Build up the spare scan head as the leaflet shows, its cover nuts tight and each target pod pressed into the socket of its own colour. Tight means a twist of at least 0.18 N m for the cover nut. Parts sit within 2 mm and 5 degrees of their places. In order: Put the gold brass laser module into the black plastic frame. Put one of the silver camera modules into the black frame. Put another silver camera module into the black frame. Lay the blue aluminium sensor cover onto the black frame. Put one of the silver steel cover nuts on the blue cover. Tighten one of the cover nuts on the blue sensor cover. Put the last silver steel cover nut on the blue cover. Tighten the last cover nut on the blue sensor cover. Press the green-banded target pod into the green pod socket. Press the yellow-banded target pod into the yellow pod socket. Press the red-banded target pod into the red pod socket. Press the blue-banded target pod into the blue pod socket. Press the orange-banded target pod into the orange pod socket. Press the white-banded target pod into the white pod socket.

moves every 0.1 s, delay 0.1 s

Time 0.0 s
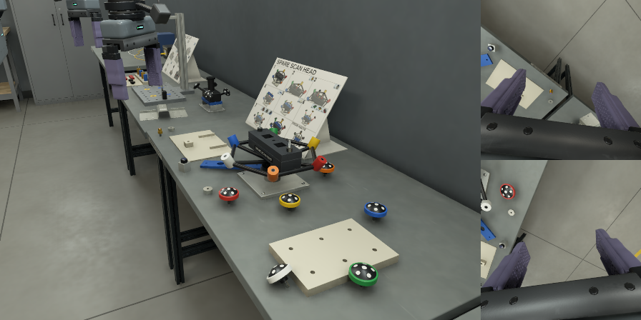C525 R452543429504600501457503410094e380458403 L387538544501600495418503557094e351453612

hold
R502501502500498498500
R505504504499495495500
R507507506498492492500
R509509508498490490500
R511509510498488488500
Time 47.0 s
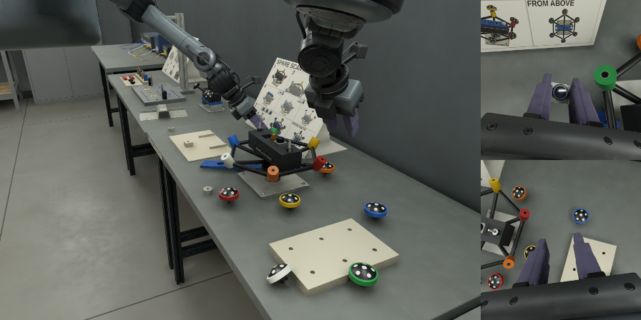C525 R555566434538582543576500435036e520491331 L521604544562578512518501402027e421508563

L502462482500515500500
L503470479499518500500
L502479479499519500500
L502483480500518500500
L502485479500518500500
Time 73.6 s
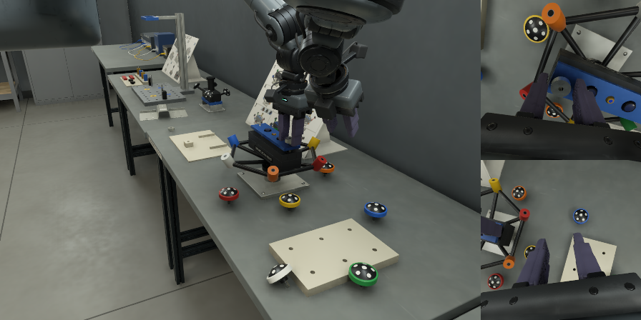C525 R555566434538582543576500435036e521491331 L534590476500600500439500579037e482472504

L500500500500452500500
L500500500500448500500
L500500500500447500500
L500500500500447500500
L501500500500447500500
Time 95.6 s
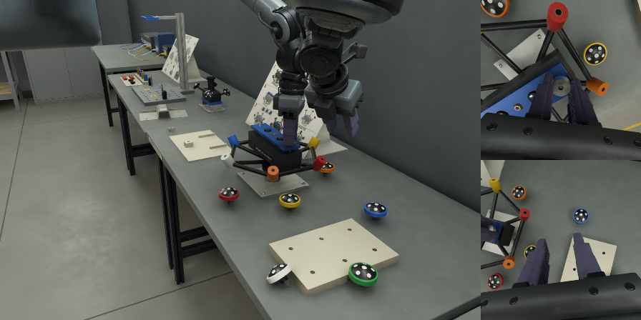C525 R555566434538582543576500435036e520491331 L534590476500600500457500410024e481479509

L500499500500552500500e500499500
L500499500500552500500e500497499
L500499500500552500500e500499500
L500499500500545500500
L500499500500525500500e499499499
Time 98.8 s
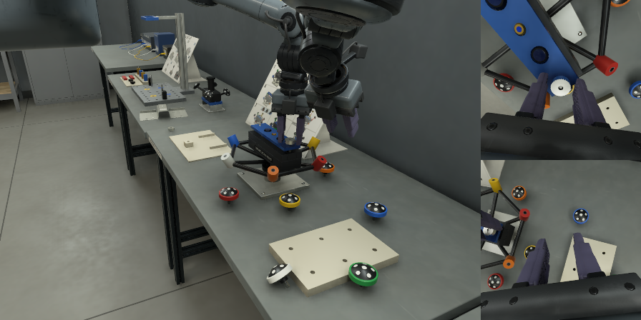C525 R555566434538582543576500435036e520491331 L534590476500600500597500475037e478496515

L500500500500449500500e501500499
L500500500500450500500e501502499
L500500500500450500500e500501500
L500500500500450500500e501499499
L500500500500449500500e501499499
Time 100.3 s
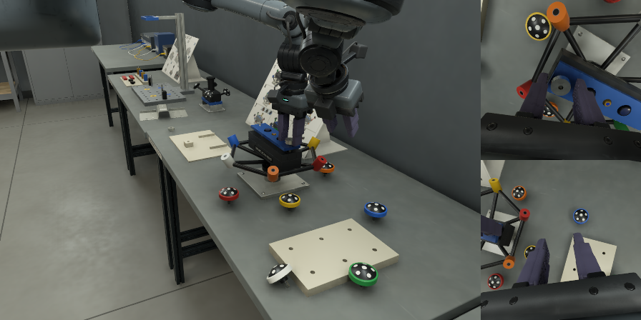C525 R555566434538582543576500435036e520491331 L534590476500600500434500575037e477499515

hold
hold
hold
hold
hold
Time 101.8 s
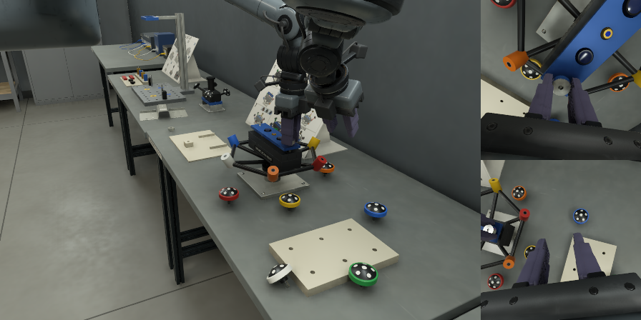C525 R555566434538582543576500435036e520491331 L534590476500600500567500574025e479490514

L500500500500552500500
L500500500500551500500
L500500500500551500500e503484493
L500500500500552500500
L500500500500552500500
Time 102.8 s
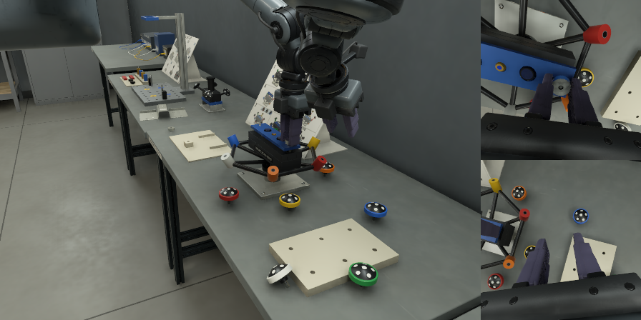C525 R555566434538582543576500435036e520491331 L534590476500600500541500409025e481479509

L501499500500552500500e501498499
L501499500500552500500e501498499
L501499500500552500500e501501501
L500499500500552500500e500500501
L500499500500552500500e500499500
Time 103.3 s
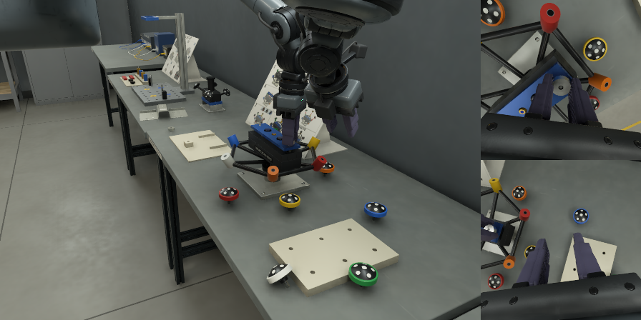C525 R555566434538582543576500435036e520491331 L534590476500600500446500416025e481479509

L500499500500551500500e500499500
L500499500499552500500e499498500
L500499500499552500500e499498500
L500499500500545500500e500499500
L500499500500525500500
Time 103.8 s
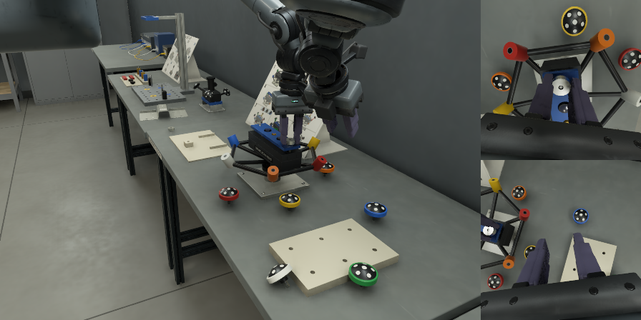C525 R555566434538582543576500435036e520492331 L534590476500600500400500497025e481478509

L500499500500508500500
hold
hold
L500499500500500500512
hold
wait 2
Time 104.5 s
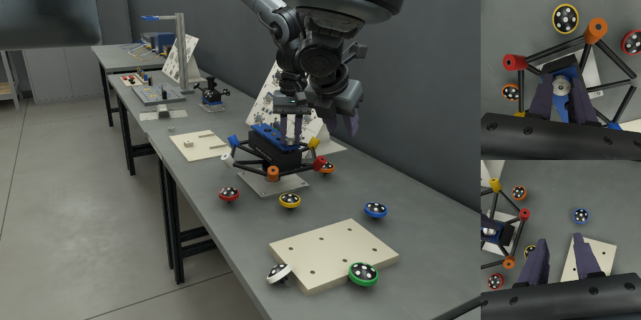C525 R555566434538582543576500435036e520491331 L534590476500600500401500512025e481478509

hold
hold
L500500500500493500500
L500500500500472500500
L500501500500453500500
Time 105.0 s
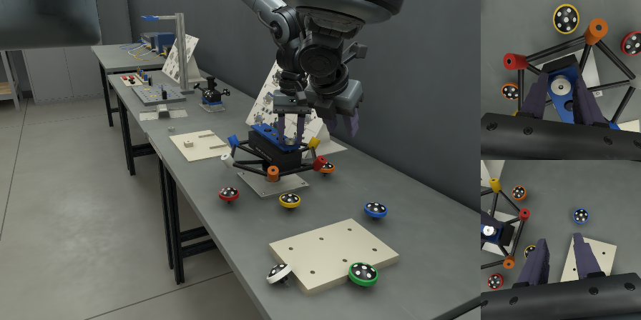C525 R555566434538582543576500435036e520491331 L534590476500600500400500508037e481478509

L500501500500447500500
L500500500500446500500
L500500500500446500500
L500500500500446500500
L500500500500446501500
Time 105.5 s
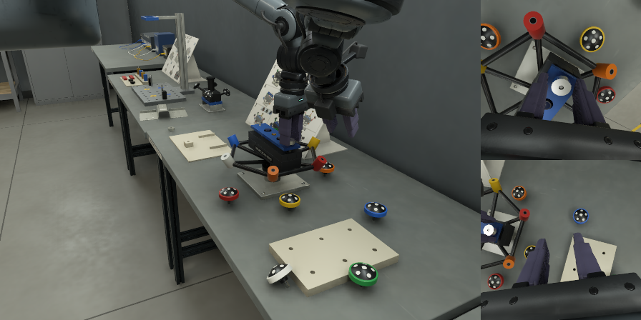C525 R555566434538582543576500435036e520491331 L534590476500600500438500422037e480487513

L500500500500446501500
L500500499500446500500
L500500500501453500500
L500501500501474500500
L500500500500492500500
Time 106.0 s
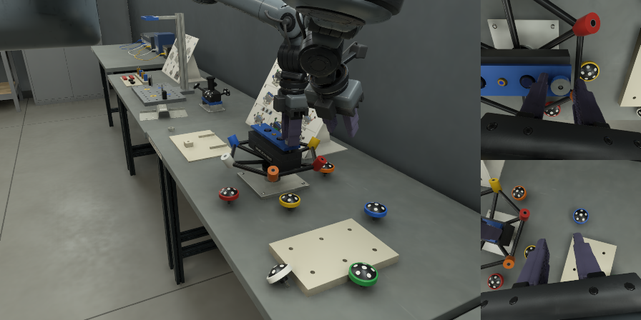C525 R555566434538582543576500435036e520491331 L534590476500600500532500405037e478495515

hold
L500500500500500500463
hold
L500500500
hold
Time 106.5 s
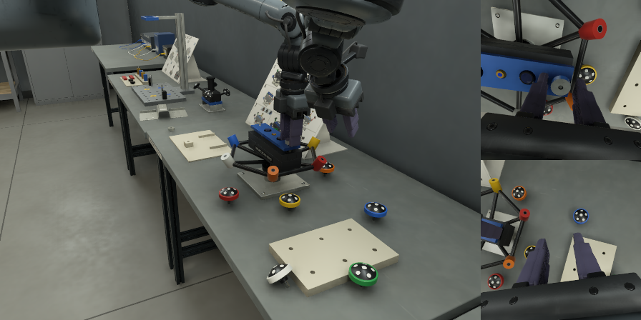C525 R555566434538582543576500435036e520491331 L534590476500600500539500408037e478495514

hold
hold
L500500500500506500500
L500500500500525500500
L500500500500542500500
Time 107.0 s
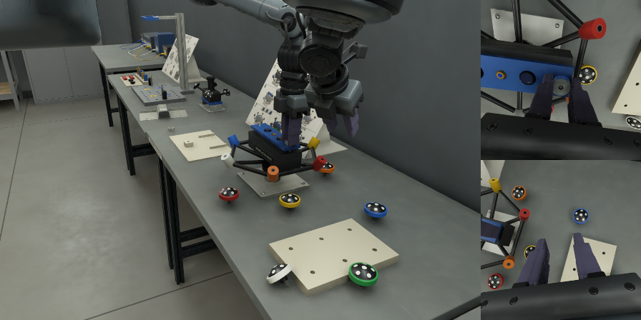C525 R555566434538582543576500435036e520491331 L534590476500600500535500406025e478495515

L500500500500548500500
L500500500500549500500
L500500500500548500500e502485497
L500500500499548500500
L500500500499549500500
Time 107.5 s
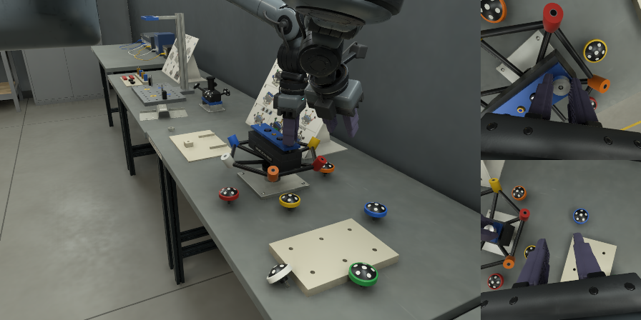C525 R555566434538582543576500435036e520491331 L534590476500600500451500413025e480488513

L500500500500549500500
L500500501500550500500
L500500501500544500500
L500500501500526499500
hold
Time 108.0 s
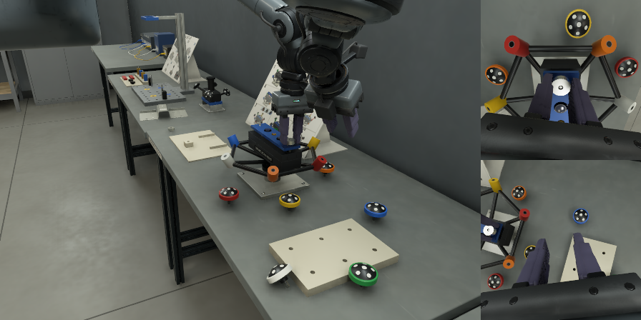C525 R555566434538582543576500435036e520491331 L534590476499600500401499483025e481481510

hold
L500499500500506500500
L500499500500511500500
L500499499500509500500
hold
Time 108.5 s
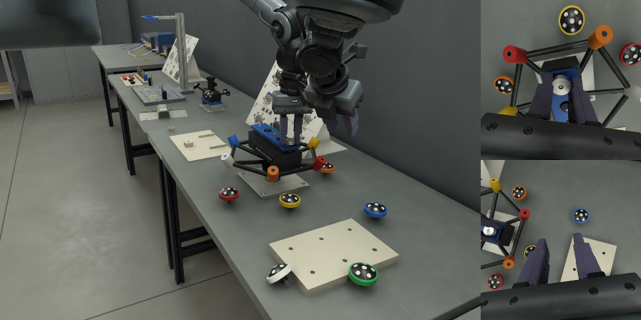C525 R555566434538582543576500435036e520491331 L534590476500600500400500498025e481480510

hold
hold
hold
L500500500500500500518
hold
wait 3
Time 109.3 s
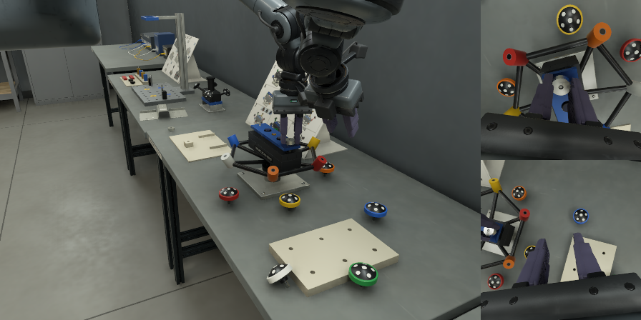C525 R555566434538582543576500435036e520491331 L534590476500600500400500501026e481480510

hold
hold
hold
L500500500500488500500
L500500500500468500500
L500500500500455500500
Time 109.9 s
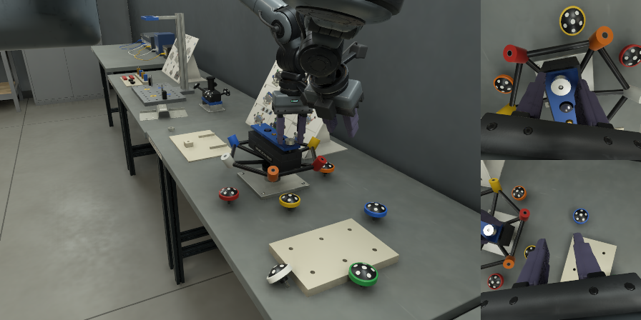C525 R555566434538582543576500435036e520491331 L534590476500600500401500487042e481480510

L500500500500451501500
L500500500500450500500
L500500500500450500500
L500500500500450500500
L500500500501450500500
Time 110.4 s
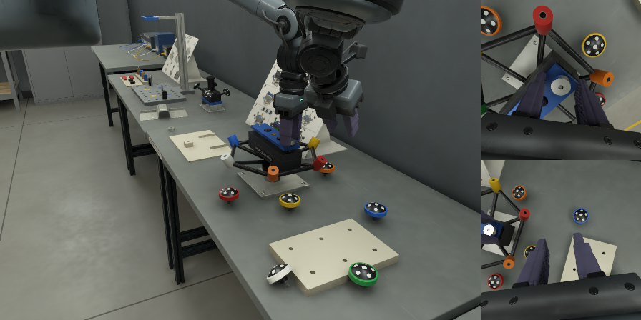C525 R555566434538582543576500435036e520491331 L534590476500600500453500412042e479488514

L500500500501450500500
L500500500500450500500
L500500500500450500500e498509501
L500500500500450500500e499506500
L500500500500450500500e500502500
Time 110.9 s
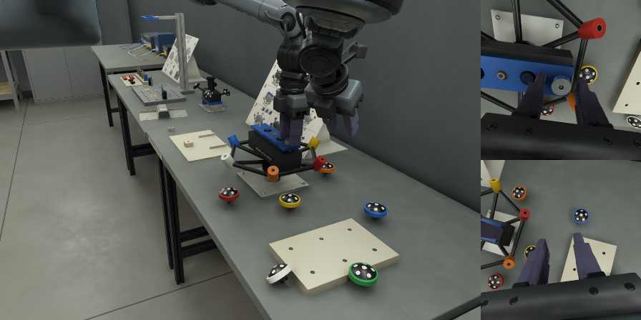C525 R555566434538582543576500435036e520491331 L534590476500600500545500411042e478495515

L500501501500450500500e501498500
L500500500500450500500
L500499499500450500500e501501499
L500500500500450500500e501500499
L500500500500450500500e502497499
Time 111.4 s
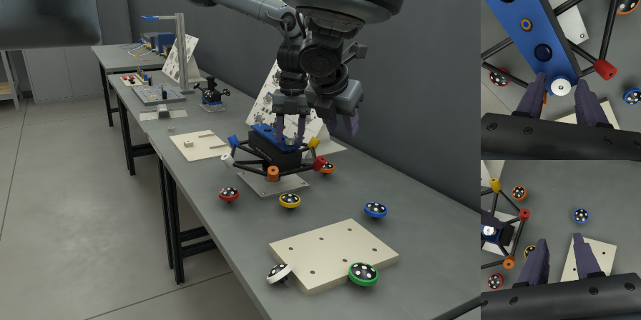C525 R555566434538582543576500435036e520491331 L534590476500600500599500485042e478496515

L500501500500450500500
L500500500500450500500e501501499
L499500500500450501500e500499499
L500499500500450500500e500501500
L500500500500450500500e501498500
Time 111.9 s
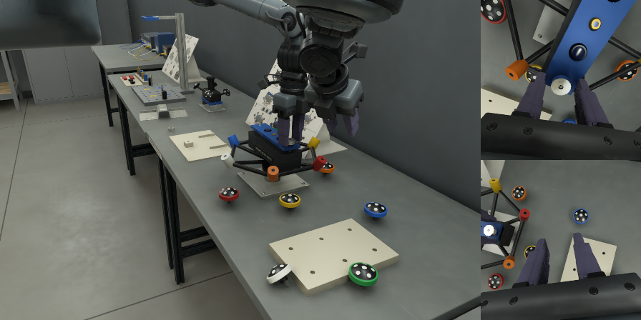C525 R555566434538582543576500435036e520491331 L534590476500600500569500573042e478496515

L500500500500450500500
L500500500500461500500
L500501501500482500500
L500500500500496500500
hold
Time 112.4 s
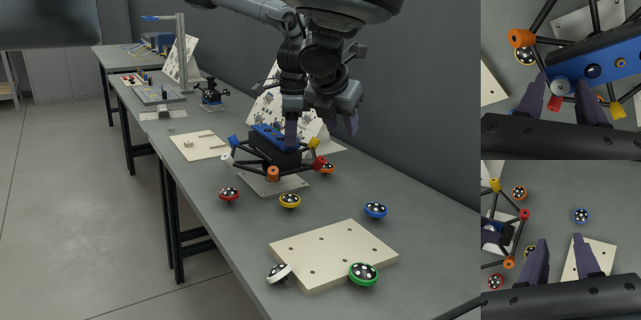C525 R555566434538582543576500435036e520491331 L534590476500600500511500599042e477497515

hold
L500487501e503482502
L498473503500501500500e502467508
L491469514500504500500e497460519
L480476525500506500500e489459530
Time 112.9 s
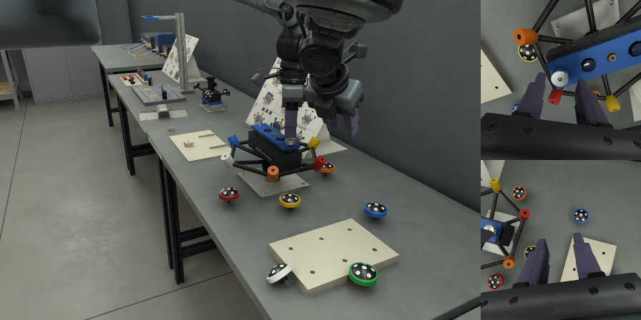C525 R555566434538582543576500435036e520491331 L533582477500600500513500599042e478490517

L472490534500508500500e482472537
L468504539500510501506e478488539
L467511540500511501500e475496538
L468511540500510500500e472499537
L467511540500510500500e470499535
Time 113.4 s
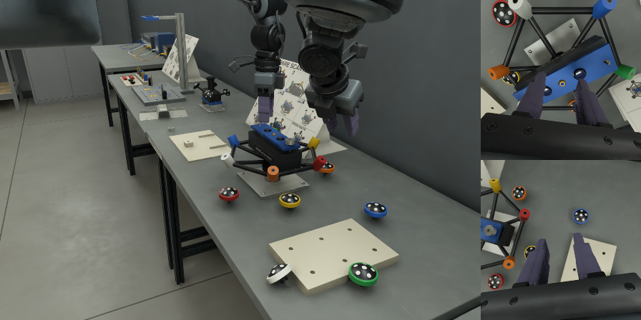C525 R555566434538582543576500435036e520491331 L517581497500600500530500595042e468478536

L467511541500510501500e469499533
L467512540500510501500e468500530
L468512540500510500500e467499527
L468512540500511500500e466498525
L468511540500511500500e462505525
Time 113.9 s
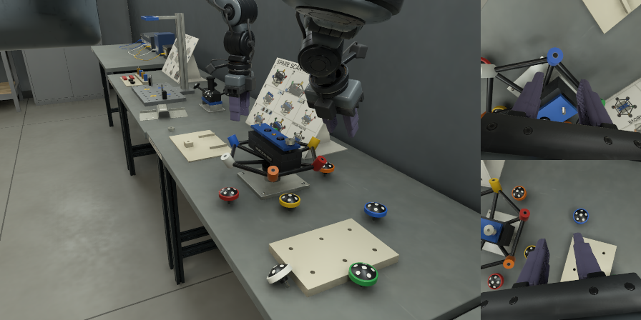C525 R555566434538582543576500435036e520491331 L499587519500600500548500588048e451477554

L467511540500510500500e458511524
L467512540500510500500e459509520
L467512540500510500500e457511517
L468511540500510500500
L468511540500510500500e459507511
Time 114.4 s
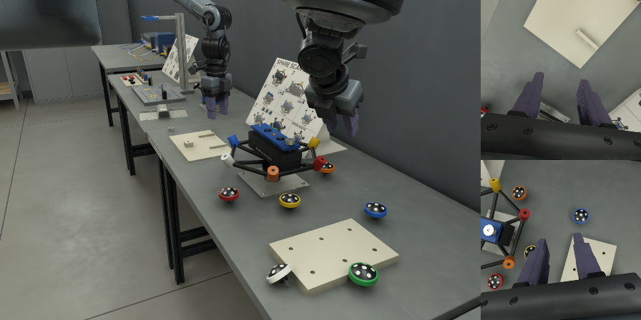C525 R555566434538582543576500435036e520491331 L481593542500600500564500577048e428482566

L468511540500510500500e461509508
L467511540500510500500
L467512540501510500500
L467512541501510500500
L467511540500511500500
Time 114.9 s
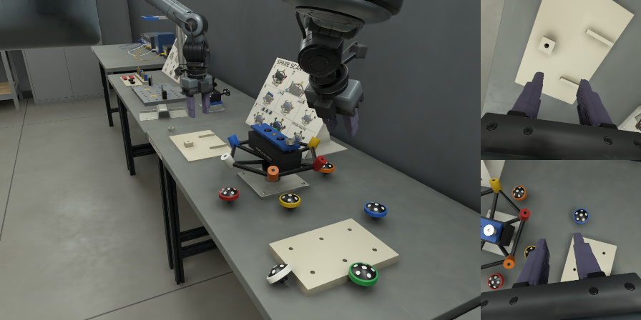C525 R555566434538582543576500435036e520491331 L462600566500600500579500561048e404485570

L468511540500511500500
L468511540500510500500
L468511540500510500500
L467512540500510500500
L468511539500510500500
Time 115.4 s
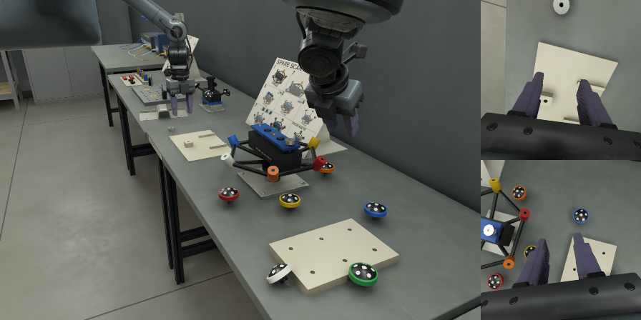C525 R555566434538582543576500435036e520491331 L446606587500600499589500546048e394486570

L469511538501510500500e490507498
L475509531501508500500
L481506523500506500500
L491503513
hold
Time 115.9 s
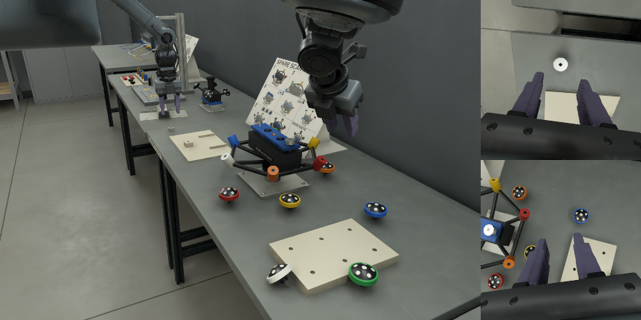C525 R555566434538582543576500435036e520491331 L432611604500600499595500532048e391489570

hold
hold
L500513500
L499526501501500500500
L499532500
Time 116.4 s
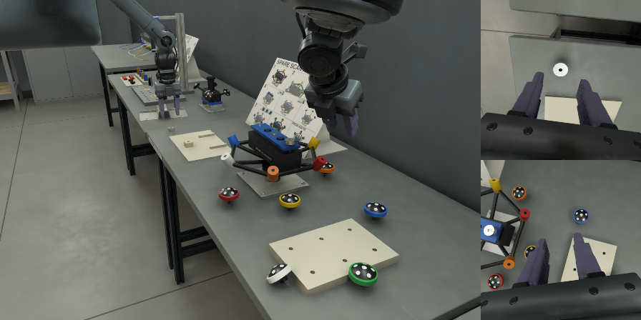C525 R555566434538582543576500435036e520491331 L432615604500600500595500532048e392490570

L500531500
L500525500
L500517500
L500509501
hold
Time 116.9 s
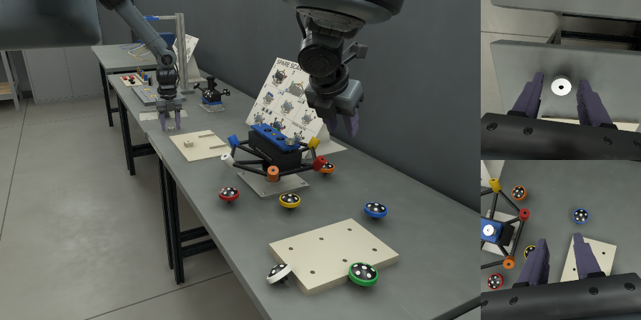C525 R555566434538582543576500435036e520491331 L432628604500600500595500532048e400499568

hold
L499499500500499500460
L499500499500499500460
L500500500500500500460
L500500500
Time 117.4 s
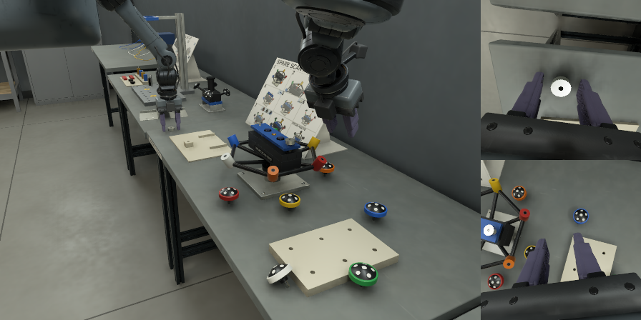C525 R555566434538582543576500435036e520491331 L432629604500600500594500533048e400500568

hold
L500500500500500500460
hold
hold
L500498500
L500489500
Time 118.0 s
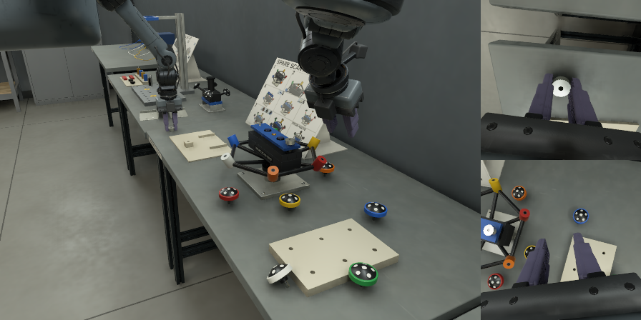C525 R555566434538582543576500435036e520491331 L432628604500600500595500532024e401500568

L500480500
L500475501
L500476500
L500486500
L500496500
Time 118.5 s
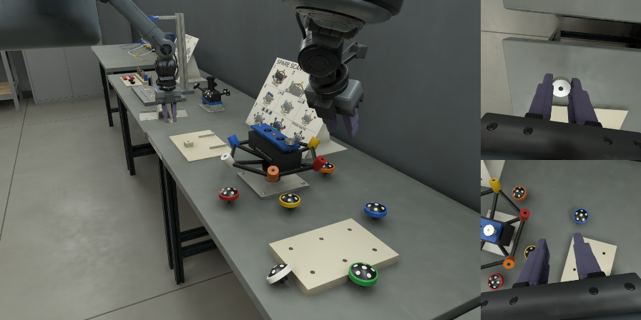C525 R555566434538582543576500435036e520491331 L432618604500600501595500532024e394493569

hold
hold
L509496491500496500500
L518492481500491500500
L527489473500486500500
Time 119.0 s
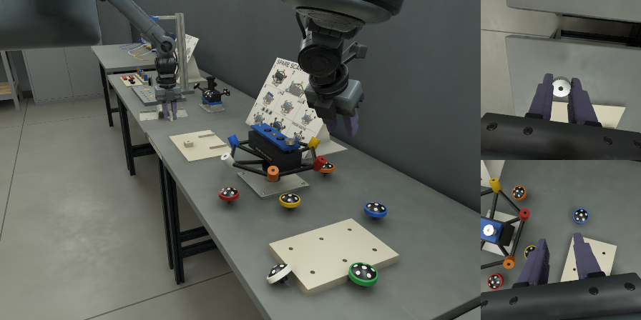C525 R555566434538582543576500435036e520491331 L433617603500600500594500535024e393492569

L531486468500483500500
L534485465500483500500
L535485464500482500500
L535485464500482500500
L534485464499482500500
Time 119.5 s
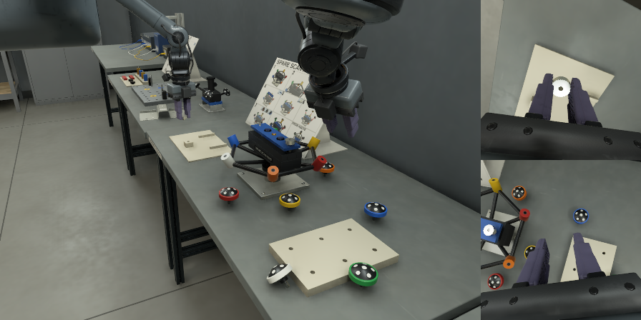C525 R555566434538582543576500435036e520491331 L450609585500600501579499562024e396491570

L534485464499482500500
L535485464500482500500e525499500
L535485464500482500500
L534485464500482500500
L534485464500482500500
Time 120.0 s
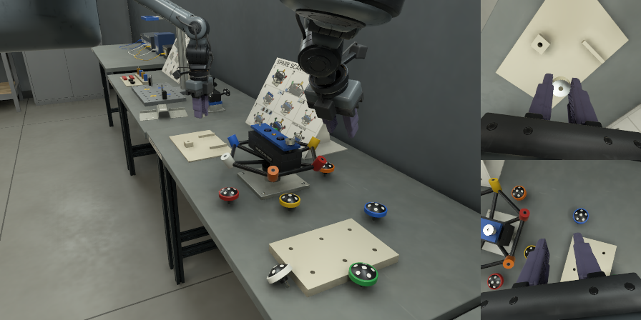C525 R555566434538582543576500435036e520492331 L469601565500600501553499585024e407491570

L535485464499482500500
L535485464499482500500
L534485465500482500500
L534485465500482500500e538498488
L535485464500482500500e538497486
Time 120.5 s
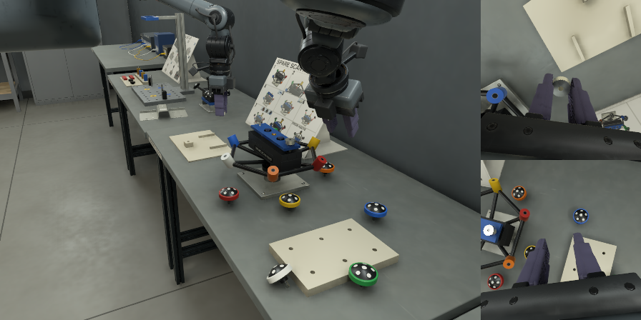C525 R555566434538582543576500435036e521491331 L488592545500600501521499598024e425493566

L535485464500482500500e537499484
L534485463499482500500e541491481
L534484464500482500500e542484478
L534485466500482500500e539487476
L529490470500484500500e533488477
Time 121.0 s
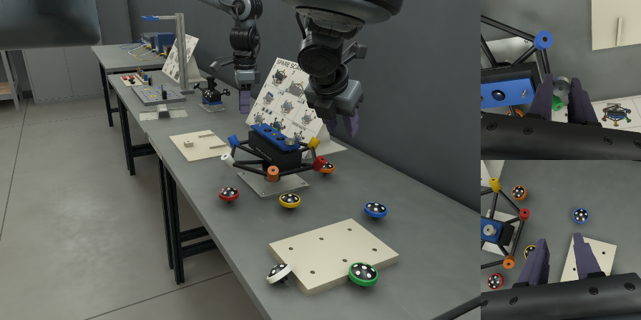C525 R555566434538582543576500435036e520491331 L506584525500600501487499599024e446489556

L523496476500488500500e525492480
L513507487500493500500e514500487
L505515495
L500512499
L500504500500500499500
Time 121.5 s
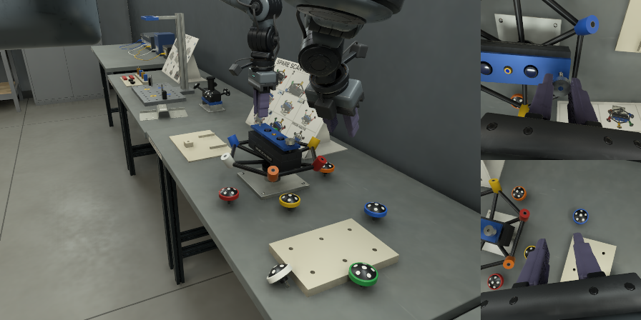C525 R555566434538582543576500435036e520491331 L517585514499600500468499595024e459487546

hold
hold
L499504500
L498507500
L498509500
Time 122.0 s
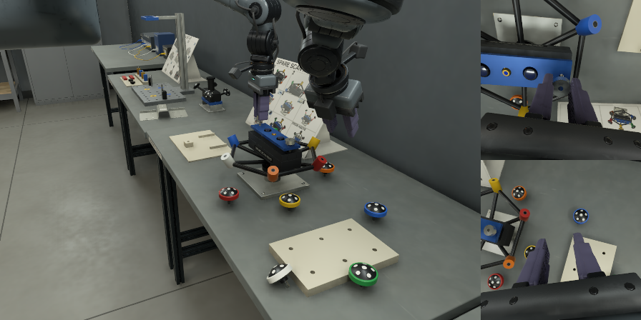C525 R555566434538582543576500435036e520491331 L517586514500600500468500595024e458488546

L500509500499500500500
L500506500
hold
hold
L500502500500522500500
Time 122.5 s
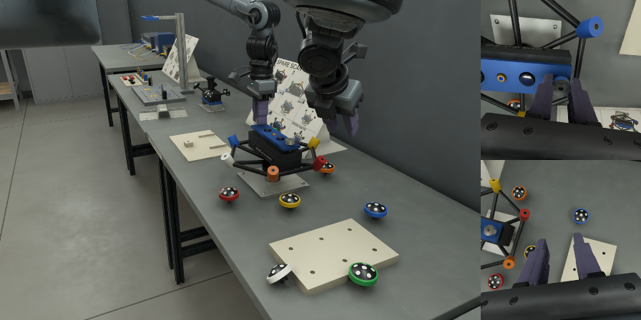C525 R555566434538582543576500435036e520491331 L516589514500600500468500595024e458490546

L500502500500544500500
L500502500500551500500e503489498
L500502500500552500500
L500502500500552500500e505487496
L500502500500552500500
